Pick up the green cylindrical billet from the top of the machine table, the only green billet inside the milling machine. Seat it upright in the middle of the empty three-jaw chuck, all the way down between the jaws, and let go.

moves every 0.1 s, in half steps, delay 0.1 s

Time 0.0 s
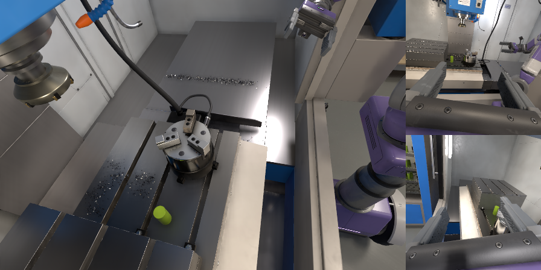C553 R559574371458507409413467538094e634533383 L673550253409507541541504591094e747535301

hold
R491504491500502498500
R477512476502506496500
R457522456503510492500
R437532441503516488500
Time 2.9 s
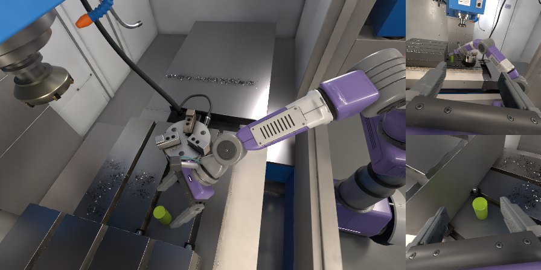C553 R462633289427559465457500590094e574572322 L673551253409507541541504591094e747535301

R484510502
hold
R500498498500500500500
R500500500
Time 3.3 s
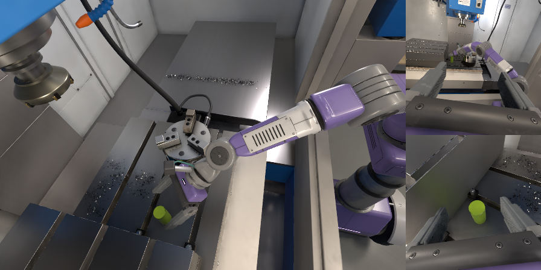C553 R460634290427559465457500590094e573575322 L673550253409507541541504591094e747535301

hold
R498504500500500500470
R492514497
R485526496
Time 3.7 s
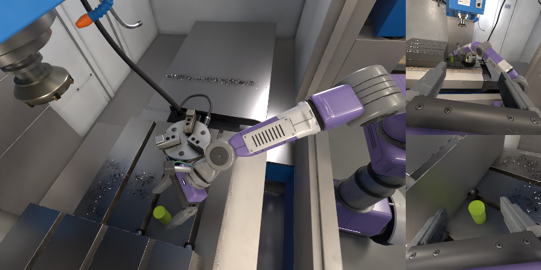C553 R459636289427559465457500590094e572577321 L673550254409507541541504591094e747535301

R481536494
R479538494
R485532494
R490524497
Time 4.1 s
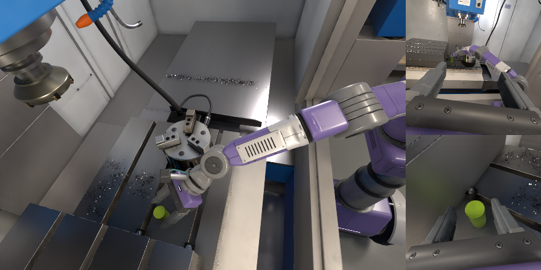C553 R456643288427559465457500590064e569586321 L673551253409507541541504591094e747535301

R492516497
R494512497
R496506498
hold
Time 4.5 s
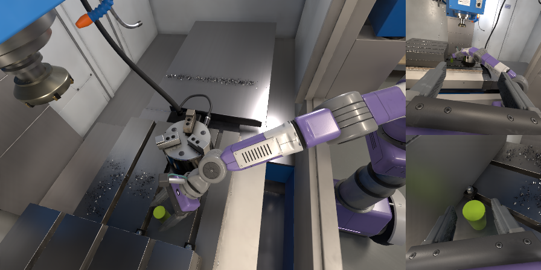C553 R454646287427559465457500590064e568590321 L673550253409507541541504591094e747535301

hold
R500500500500500500460
R500500500500500500460
R500500500500500500460
hold
R500500500500500500460
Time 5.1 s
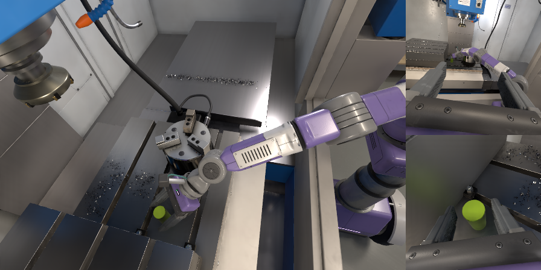C553 R454646288427559465457500590051e568590321 L673550253409507541541504591094e747535301

R500500500500500500460
R500500500500500500490
R500500500500500500490
R500494500500500500490
R500484500
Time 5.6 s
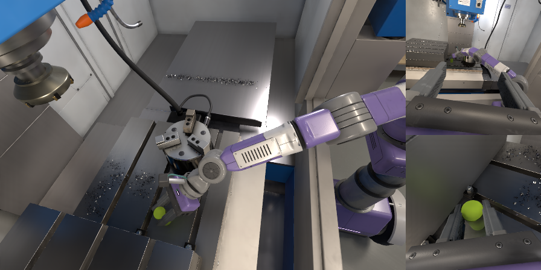C553 R454646288427559465457500590034e568590321 L673550253409507541541504591094e747535301

R500466500
R500448500
R500436500
R502432500
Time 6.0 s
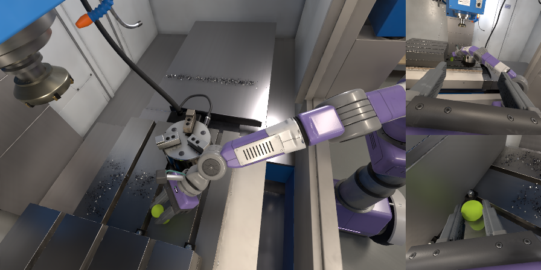C553 R454637288427559465457500590034e569585320 L673550253409507541541504591094e747535301

R500440500
R498456498
R498476500
R500488500
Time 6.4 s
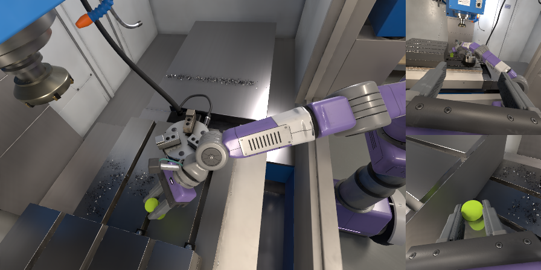C553 R454626288427559465457500590034e570582321 L673550253409507541541504591094e747535301

R500496500
hold
hold
R503486512
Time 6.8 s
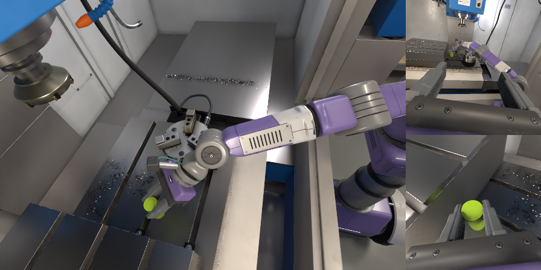C553 R454626288427559465457500590034e570582321 L673550253409507541541504591094e747535301

R509468525
R517444540500504500500
R522432552500508500500
R523426566500510500500
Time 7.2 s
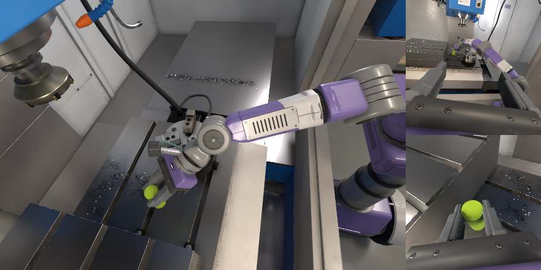C553 R457615296426558467460500592034e575571323 L673550253409507541541504591094e747535301

R527426578500510500500
R530430585500510498500
R532440593502512498500
R535460597500512500500
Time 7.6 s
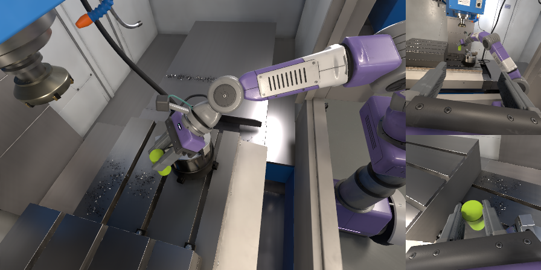C553 R463600314424559473467500595034e583556330 L673550254409507541541504591094e747535301

R535482599500512500500
R533504597500510500500
R530518587500510500500
R523522566500508500500
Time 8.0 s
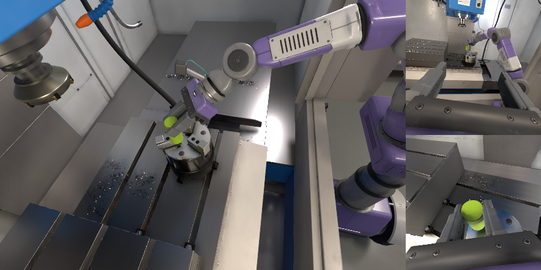C553 R471600334421558479475501597034e589546340 L673550254409507541541504591094e747535301

R517520540502506498500
R508512521
R503504506500500500500
hold
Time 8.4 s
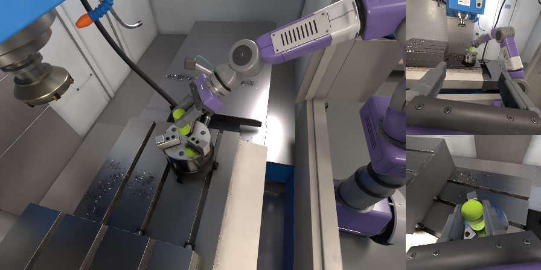C553 R473603340421559482477500597034e590545343 L673551253409507541541504591094e747535301

hold
R498502500
R498506500e495504490
R498516502e495506492
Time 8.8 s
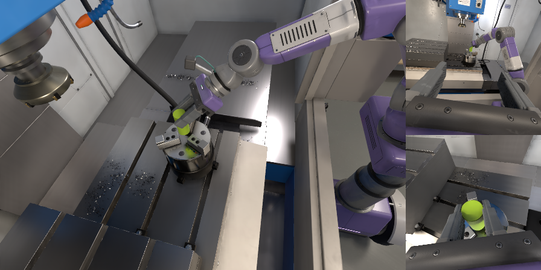C553 R473603340421559482477500597034e590545343 L673550253409507541541504591094e747535301

R500524500e494506501
R498528502
R498528500
R498526500
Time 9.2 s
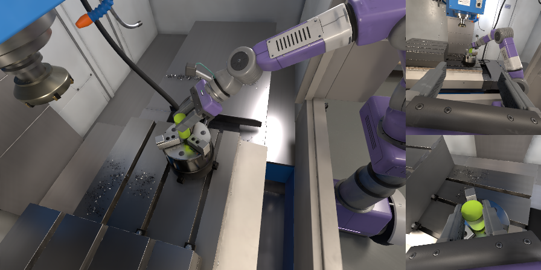C553 R472609340421559481477500597034e588547343 L673550254409507541541504591094e747535301

R500520500
R502516500
R502512500
hold
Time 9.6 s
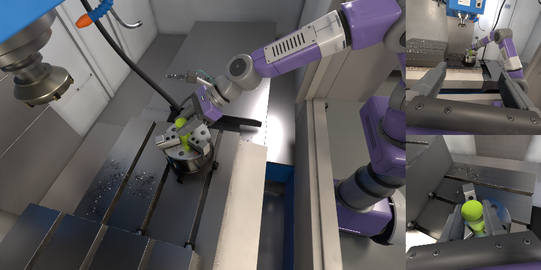C553 R472613340421559481477500597034e587548343 L673550254409507541541504591094e747535301

hold
R500502500500500500520
hold
hold
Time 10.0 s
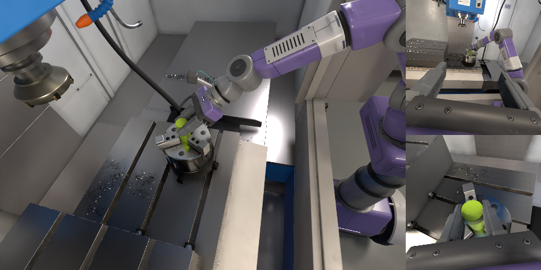C553 R472613340421559481477500597041e587548343 L673550253409507541541504591094e747535301

hold
R500500500
hold
R502498500
R510492503
R525480505500500500540
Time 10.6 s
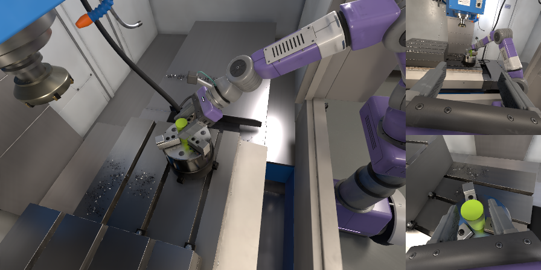C553 R473613340421559481477500597054e588547344 L673550253409507541541504591094e747535301

R541460510
R553448510
R549452511
R539460510
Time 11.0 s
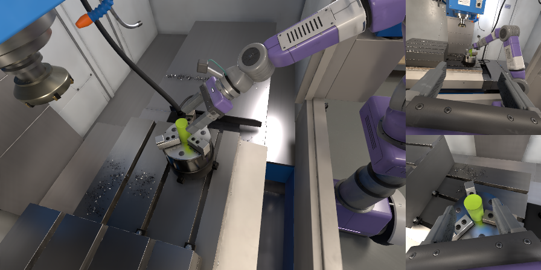C553 R482604342421558481477500597081e598539351 L673550253409507541541504591094e747535301

R533462508
R533464508500500498500
R531468509
R529470509
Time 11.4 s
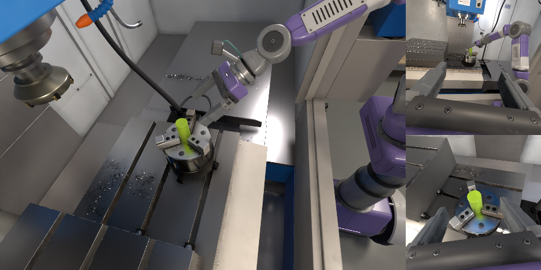C553 R490596344421559481477501597094e607535360 L673550253409507541541504591094e747535301

R527468507
R527468507
R525472505
R521480504e523492504
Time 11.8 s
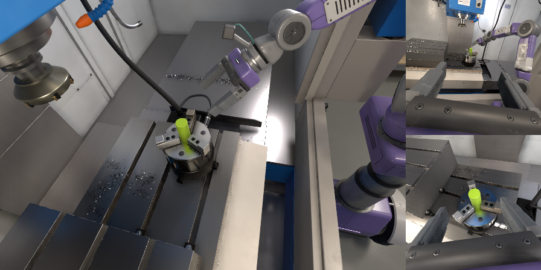C553 R496589346421559481477501597094e614533366 L673550253409507541541504591094e747535301

R510490503
hold
hold
hold
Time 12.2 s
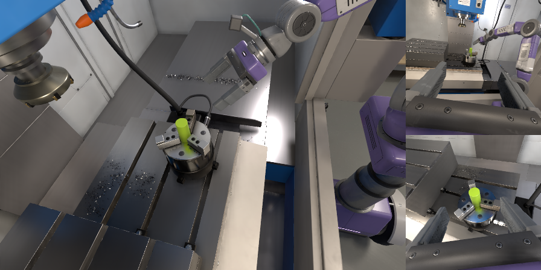C553 R498587346421559481477501597094e615532366 L673551253409507541541504591094e747535301

hold
hold
hold
hold
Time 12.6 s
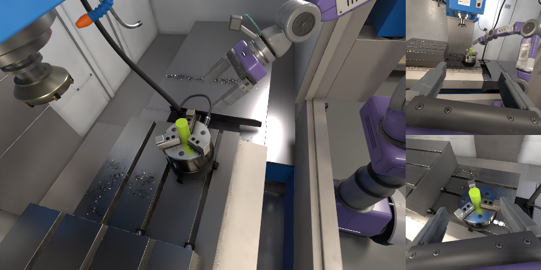C553 R498587346421559481477501597094e615532366 L673550253409507541541504591094e747535301

hold
hold
hold
hold
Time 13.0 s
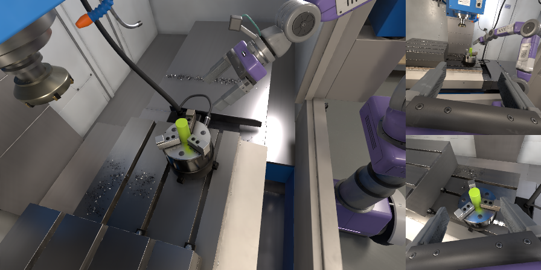C553 R498587346421559481477501597094e615532366 L673550253409507541541504591094e747535301

done
